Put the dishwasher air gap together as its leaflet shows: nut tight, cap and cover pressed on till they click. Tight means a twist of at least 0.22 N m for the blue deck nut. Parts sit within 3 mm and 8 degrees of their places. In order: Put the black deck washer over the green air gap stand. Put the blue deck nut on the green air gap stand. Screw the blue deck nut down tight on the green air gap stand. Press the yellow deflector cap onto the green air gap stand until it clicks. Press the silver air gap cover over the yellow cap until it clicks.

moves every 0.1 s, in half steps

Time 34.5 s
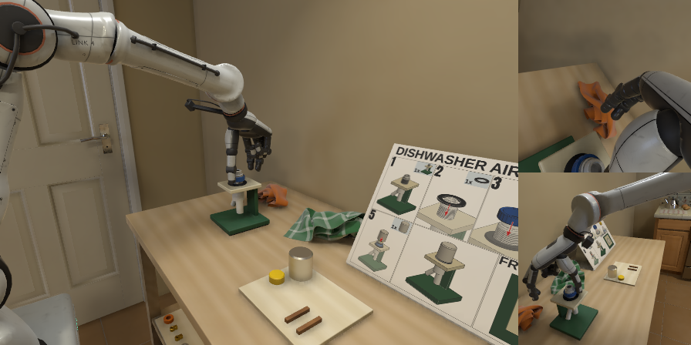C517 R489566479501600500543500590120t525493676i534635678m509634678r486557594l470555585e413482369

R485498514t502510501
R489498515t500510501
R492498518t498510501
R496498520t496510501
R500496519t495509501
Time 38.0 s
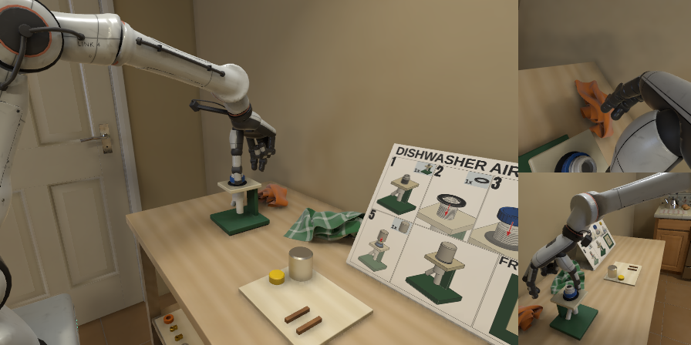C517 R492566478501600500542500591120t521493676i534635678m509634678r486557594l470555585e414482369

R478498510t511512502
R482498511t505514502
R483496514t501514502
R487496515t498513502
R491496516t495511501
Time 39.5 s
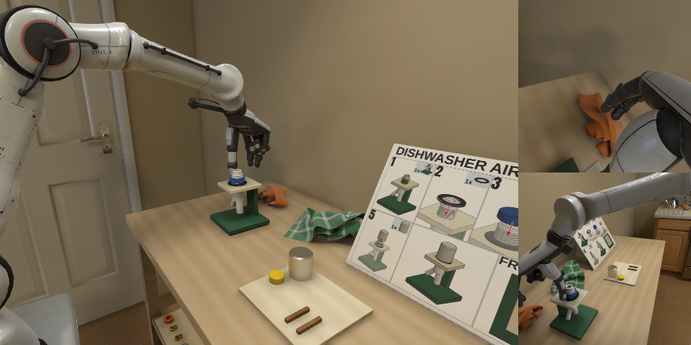C517 R489565491500600500544500590109t524504677i534635678m509634678r486557594l470555585e417486377

R523498495
R522498490t491492498
R521498486t494490498
R519498481t497489498
R516498478t498487498
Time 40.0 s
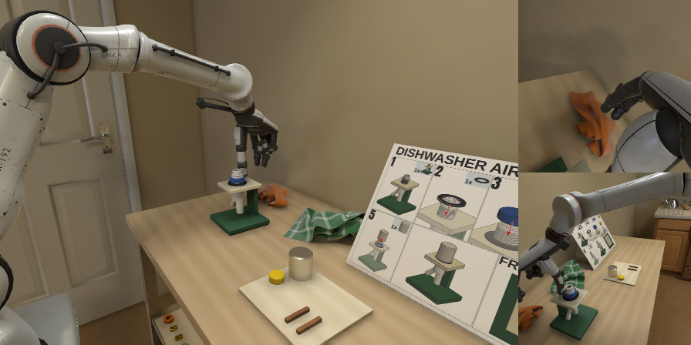C517 R495565490500600500544500590107t517506677i534635678m509634678r486557594l470555585e419487377

R512500475t499485498
R508500475t502484498
R502500475t505485498
R497500476t507489499
R493498475t509492499
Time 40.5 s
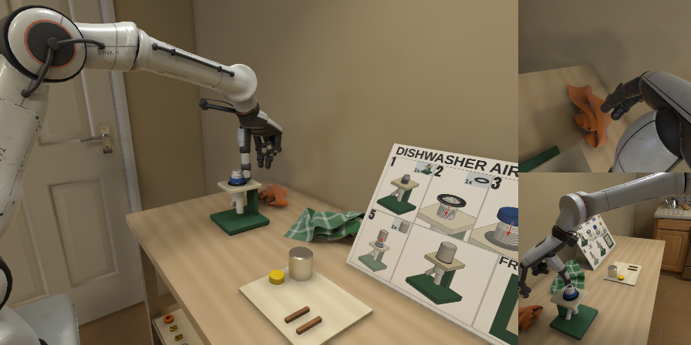C517 R497566484501600500543499590120t513493675i534635678m509634678r486557594l470555585e419486375

R490498478t510495500
R485498481t511498500
R483498482t511501501
R480498483t511503501
R478500489t510506501
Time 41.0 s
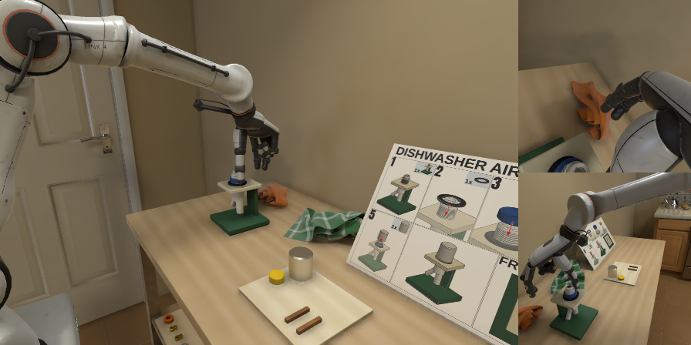C517 R494566480501600500542499591124t520489675i534635678m509634678r486557594l470555585e416483371

R477500493t508508501
R478500497t507509502
R476498503t507509502
R477498505t506510502
R481498508t504511502
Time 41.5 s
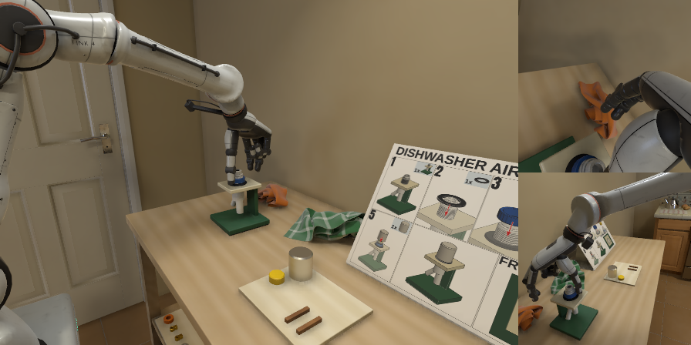C517 R488566479500600500543500590120t526493676i534635678m509634678r486557594l470555585e413482369

R484498512t501511501
R487498515t499510501
R491496516t497509501
R495496517t495507501
R500496519t494506500
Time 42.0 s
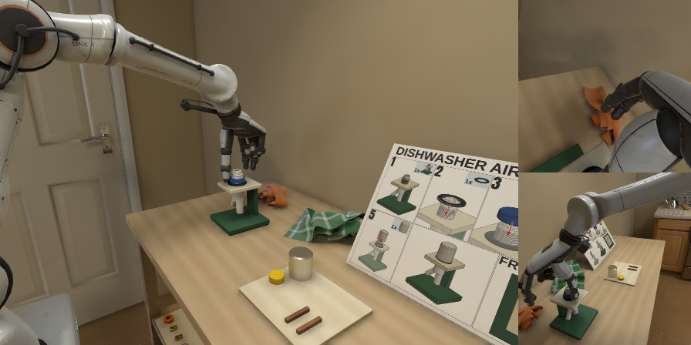C517 R485566484500600500543500590113t527500677i534635678m509634678r486557594l470555585e412482371

R505496518t494505500
R507496517t493504500
R510498514t493502500
R515498511t493501500
R518498508t492499500
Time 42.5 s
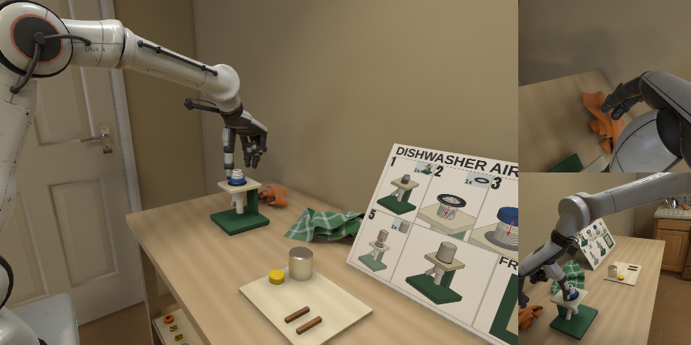C517 R487566489500600500544500590111t525502677i534635678m509634678r486557594l470555585e415484375

R522498505
R525498502t490499499
R527498496t489497499
R524498491t488494498
R523496486t490491498
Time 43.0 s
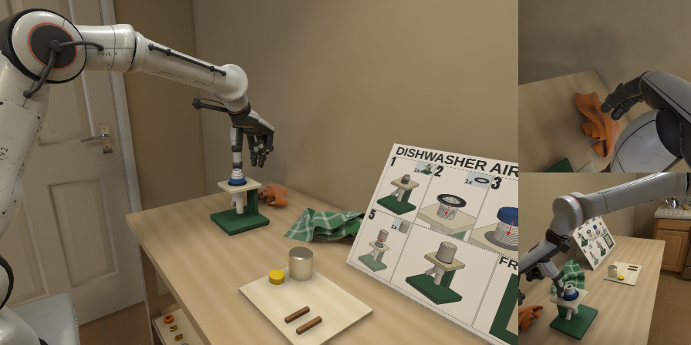C517 R492566491500600500544500590106t519507677i534635678m509634678r486557594l470555585e418486377

R517494485t494488498
R514496481t496487498
R513500479t498485498
R512502476t501483498
R506502475t504484498
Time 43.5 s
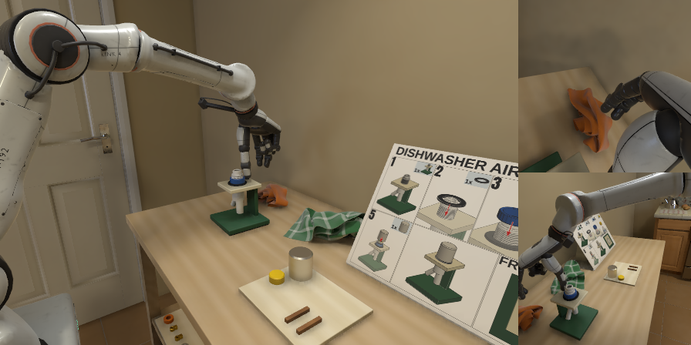C517 R497565487501600500543500590113t512500676i534635678m509634678r486557594l470555585e420486376

R502500473t507488498
R497500476t509491499
R493500477t509495500
R488500479t509498500
R485500481t509501501
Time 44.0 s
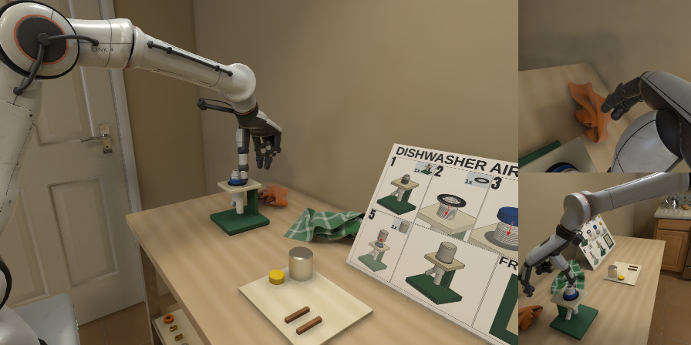C517 R496565482501600500543499591123t517490675i534635678m509634678r486557594l470555585e418484373

R482502484t509503501
R480502485t509504501
R476502488t509504501
R474500490t509506501
R469500486t507507501
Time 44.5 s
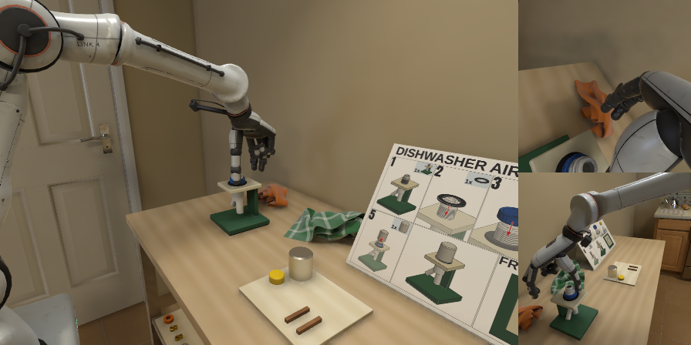C517 R491566478501600500542500591121t522492675i534635678m509634678r486557594l470555585e414482369

R468498483t506508501
R479496487t501506501
Rt495501501
Rt494499500
hold
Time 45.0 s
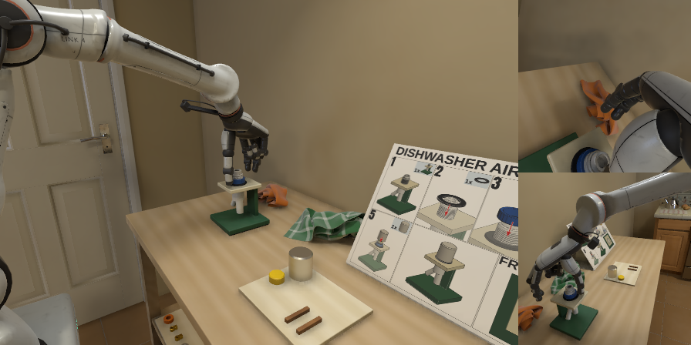C517 R487566476501600500543500590114t523499677i534635678m509634678r486557594l470555585e411481366

Rt498502500i500498500m500498500
R496498492501500496500t499508500i500493500m500492500
R494498487502500492500t499512500i500489500m500488500
R491498482t500511500i500489500m500488500
R492498479501500498500t500511500i500489500m500488500
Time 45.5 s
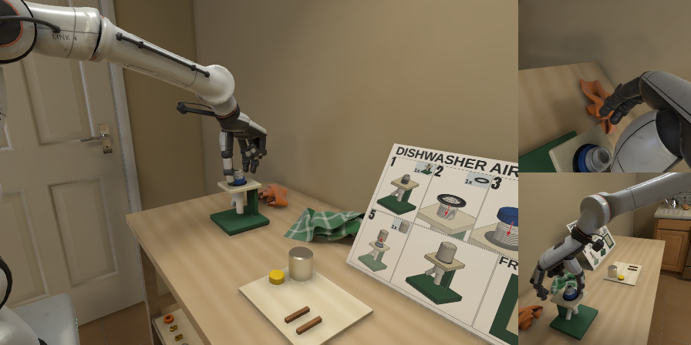C517 R486566475504600501543497590092t521510677i534623678m508622678r486557594l470555585e409479364

R493500477t500510500i500489500m500488500
R491500476t500509500i500488500m501488500
R490500478t500509500i500488500m501487500
R492498485t500509500i500488500m500487500
R495498490t500510500i500487500m500487500
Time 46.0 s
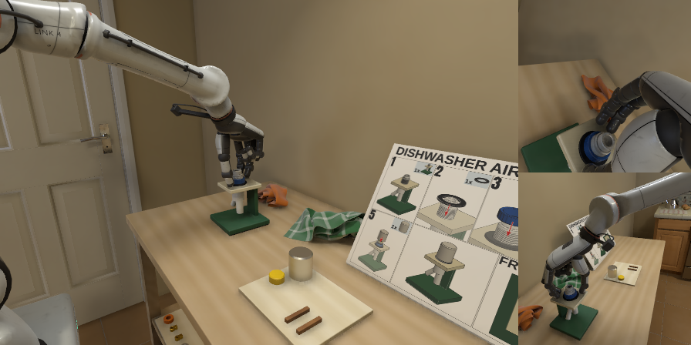C517 R484566469504600502543497590057t521525677i534604678m509602678r486557594l470555585e406478360

R497498495t500510500i500487500m500487500
Rt500510500i500488500m500494500
Rt500511500i500494500m500499499
Rt500507500m500496499
Rt501510497i498492497m499490497r500500498l501500498
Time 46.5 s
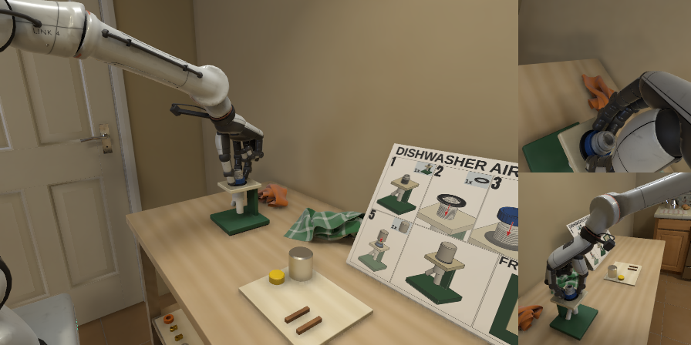C517 R484566469504600501543497590036t521536678i535593679m509594679r486557594l470555585e405478360

Rt502522493i497485495m499484494r500500496l501501496
Rt503529490i497482494m499481492r500500496
Rt503530491r500500496l501501496
Rt503532490i497481494m499481493r500500496l501501497
R499498496500502500500r500500496l501501497
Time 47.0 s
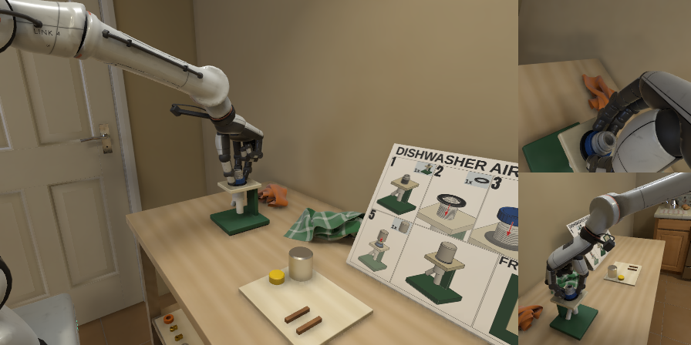C517 R484566469504600501543497590033t521537676i534591678m508592678r486557587l470557578e405478360

R499498496500512500500r499501496l500501497
R499498496500522500500
R501498496500526500500t505533490r500501496l500501497
R502498494500526500500
R502498494500528500500t507532490i497483495r500501497l500501497
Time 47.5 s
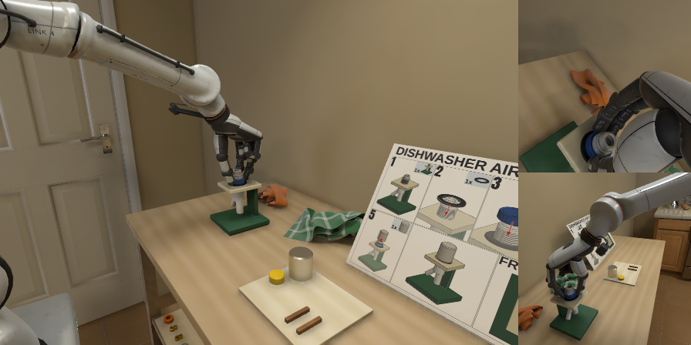C517 R484566469504600501560497580033t518537676i534590678m508592679r486558582l470558574e404478359

R502498494498528499500
R502498494498528499500t509531491i497484495r499502498
R502498492498528499500
R502498492500522500500t511529492i497485495m499482493r499502499
R502498492500516500500t511528492
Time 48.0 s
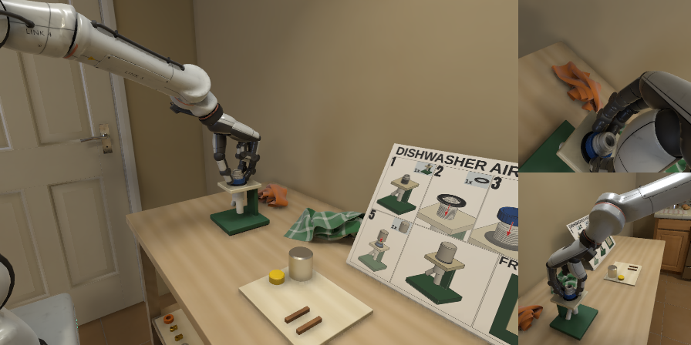C517 R484566469504600501575497566033t516537676i535589678m509593679r486560580l469559572e403478360

R499498496500498500500t512528492i497486495
Rt513528492
hold
hold
hold
R501498498500512500500
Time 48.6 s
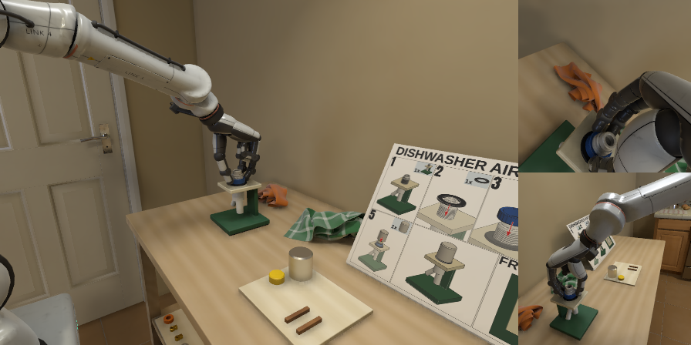C517 R484566469504600500573497568033t517537676i535589678m508592679r485561580l469559572e403478360

R499498497500522500500t513529492i496485495
R499498496500526500500
R499498496500526500500t516530492
R499498496500526500500
R501498496500526500500
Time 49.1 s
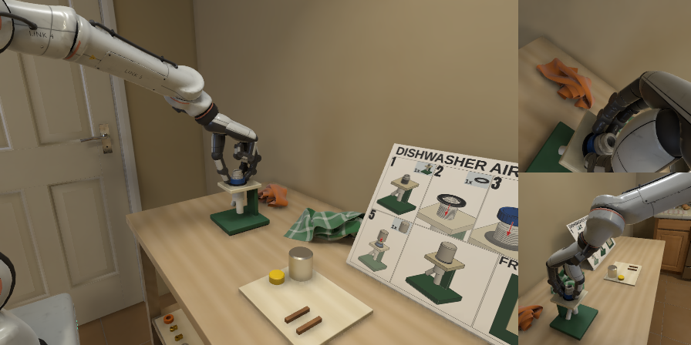C517 R484566470504600500586496552031t524538677i534587678m508593679r485561580l469559572e402478362

R502498492498518499500t506528492m500480493
hold
hold
hold
R499498497500500500500t506527492i497488496
